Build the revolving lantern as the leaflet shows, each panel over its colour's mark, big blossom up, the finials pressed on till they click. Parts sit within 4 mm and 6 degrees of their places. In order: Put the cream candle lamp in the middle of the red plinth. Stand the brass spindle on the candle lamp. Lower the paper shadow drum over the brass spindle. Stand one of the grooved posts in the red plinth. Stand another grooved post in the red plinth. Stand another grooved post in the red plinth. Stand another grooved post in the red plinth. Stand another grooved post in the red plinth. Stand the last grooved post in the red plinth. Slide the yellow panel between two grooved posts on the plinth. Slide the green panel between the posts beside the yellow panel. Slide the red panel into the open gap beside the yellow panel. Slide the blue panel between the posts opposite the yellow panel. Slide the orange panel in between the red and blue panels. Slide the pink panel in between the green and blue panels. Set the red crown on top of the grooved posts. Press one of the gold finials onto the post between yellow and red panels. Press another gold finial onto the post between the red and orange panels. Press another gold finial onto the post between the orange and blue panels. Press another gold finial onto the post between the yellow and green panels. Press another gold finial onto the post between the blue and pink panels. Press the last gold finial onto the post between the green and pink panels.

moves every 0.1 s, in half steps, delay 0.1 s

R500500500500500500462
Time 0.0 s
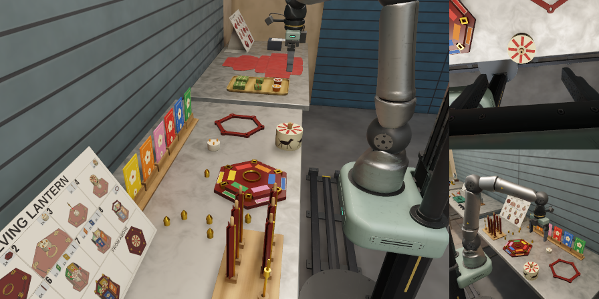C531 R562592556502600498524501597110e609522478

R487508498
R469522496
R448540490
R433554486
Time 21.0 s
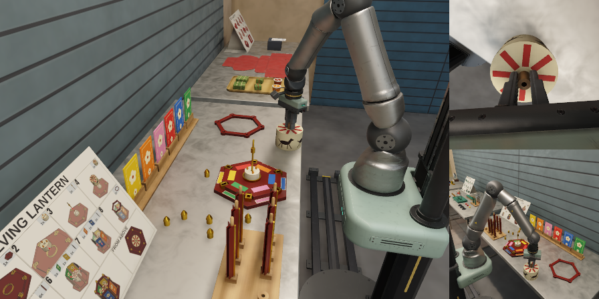C531 R567653552503600500448502586017e586530491

hold
R500496500
R500484500e497484497
R500468500e496468498
R500456500e500458497
R501448501e507454493
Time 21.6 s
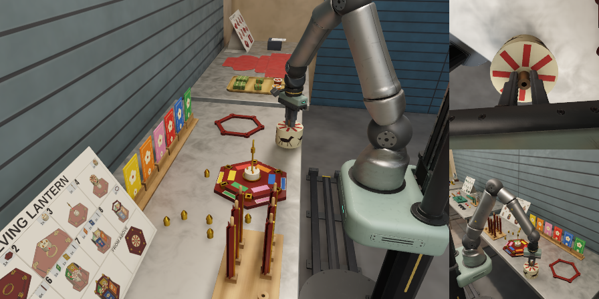C531 R566649552503600500448501586017e586527491

R500452500e504456496
R500460500e500458500
R500462500e500460500
R500462500e500460500
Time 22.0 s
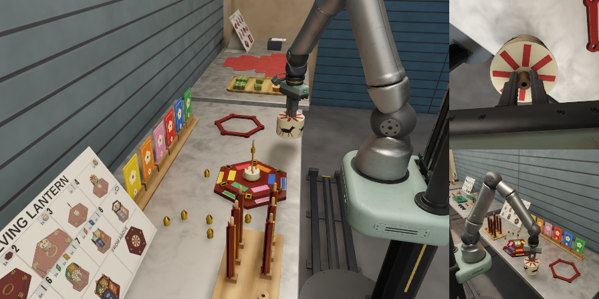C531 R567638552503600500448501586017e587517490

R500462500e500460500
R500466500e497462503
R500476500e493466507
hold
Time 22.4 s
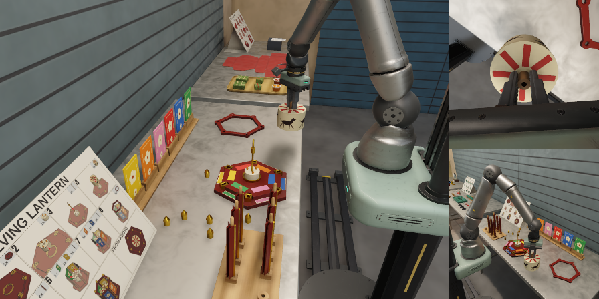C531 R567630552503600500448501586017e587509490

hold
hold
hold
hold
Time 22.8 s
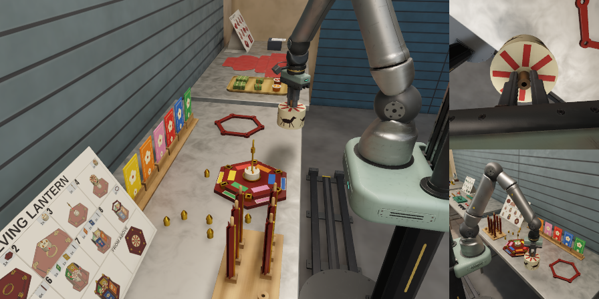C531 R567629552503600500448502586017e586507491

R491488481
R479476462
R464464443
R454458431
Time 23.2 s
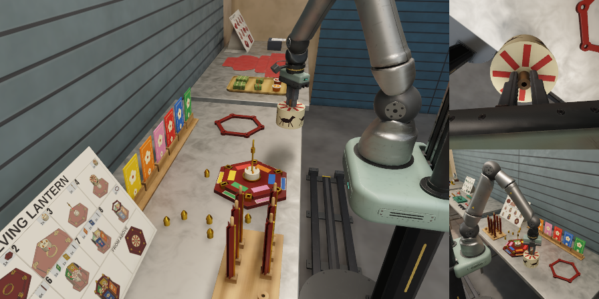C531 R564626548503600500448501586017e588505488

R447456418
R443456411
R446456408
R448454410
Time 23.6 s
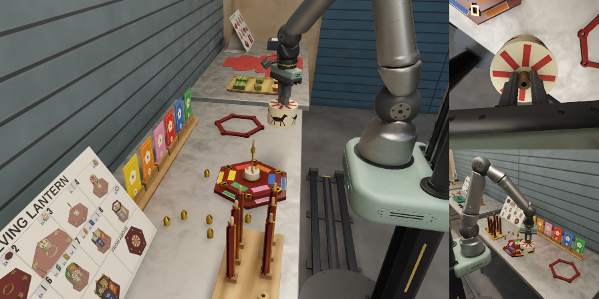C531 R553617531503600500448501586017e596500477

R445458407
R437464401
R437468398
R441474400
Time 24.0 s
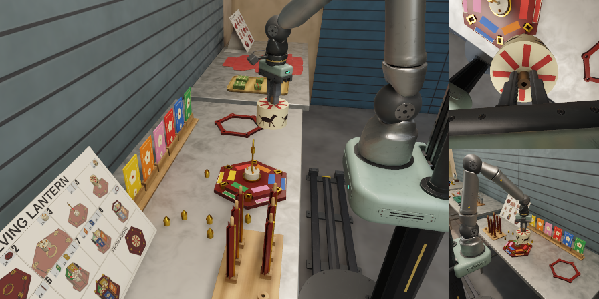C531 R540608510503600500448501586017e604498471

R448488407
R452500417
R462510440
R475512463
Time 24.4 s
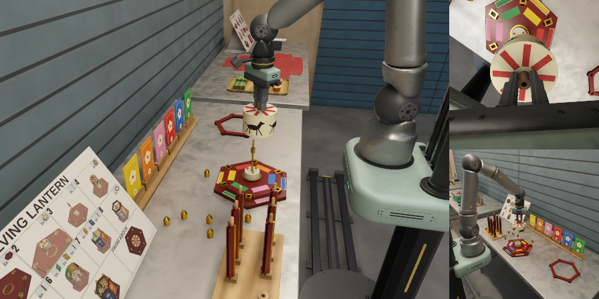C531 R528605489503600500449501586017e602498467

R487508482
hold
hold
hold
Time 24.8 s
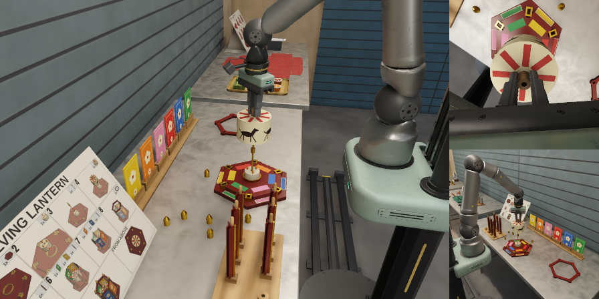C531 R525606484503600500448501586017e598499466

R500516500501500501500
R499536499
R499554501
R501562504
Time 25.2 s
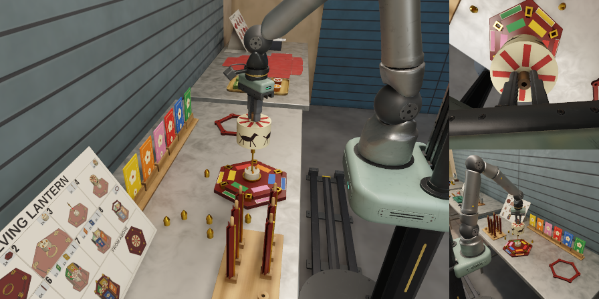C531 R525612484502600501448501586017e596499466

R503558503e461512492
R500546500499500501500e468512491
R500532500
R500520500
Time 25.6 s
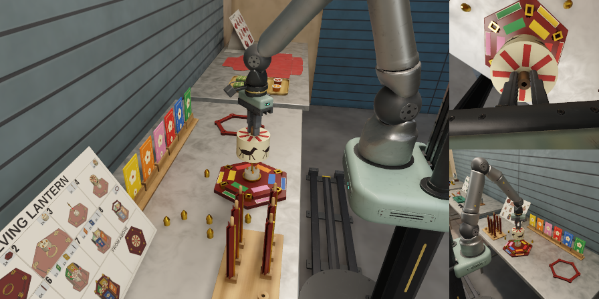C531 R525624484502600500448501586017e588502464

R499516499
R500516497
R501518499
R503520500
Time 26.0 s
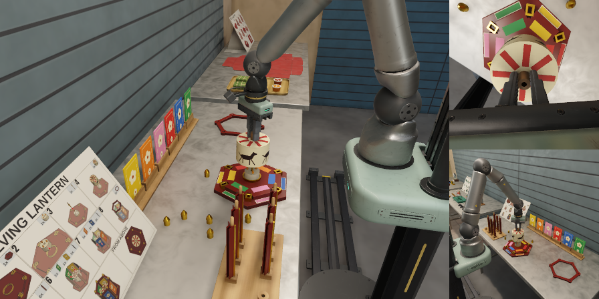C531 R525627484502600500448501586017e585504464

R501522501
R500522500
R499522499
R499520499
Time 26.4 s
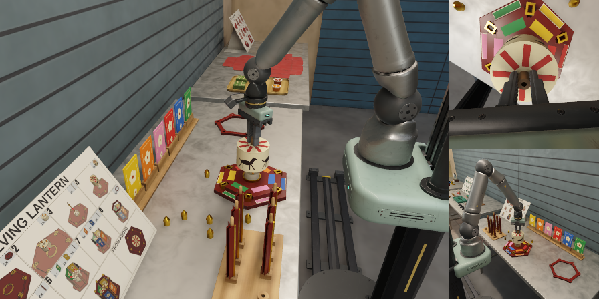C531 R525632484502600500448501586017e581505464

R500512500
hold
hold
hold
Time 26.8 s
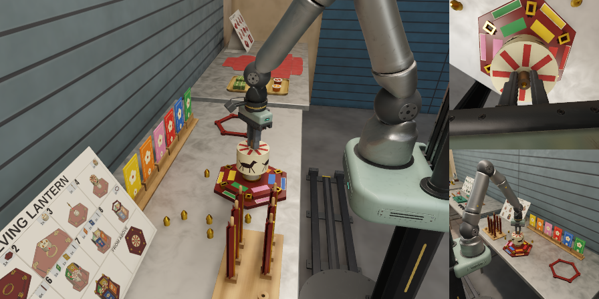C531 R525634484502600500448501586017e579506464

hold
R501500501500500500520
hold
hold
hold
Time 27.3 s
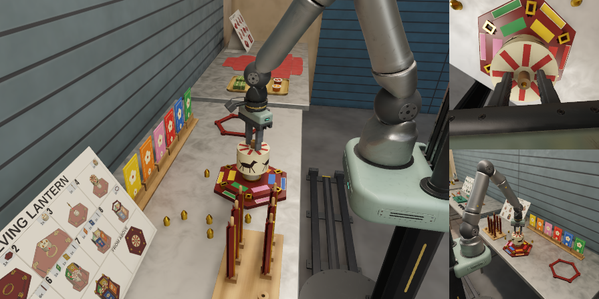C531 R525634484502600500448501586037e579506465

R500496500
R500480500
R502462496
R503458476500504500500
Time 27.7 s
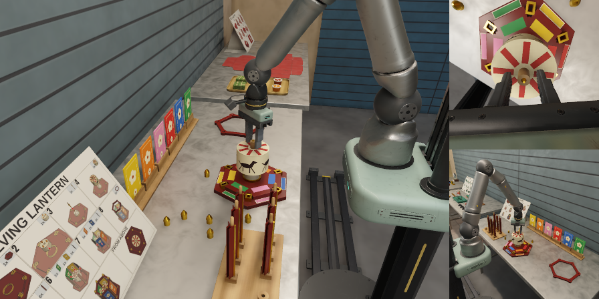C531 R525631484502600500448501586037e580505464

R504462451500512500507
R506466424500522500500
R510468404500530500500
R511470396501536499500
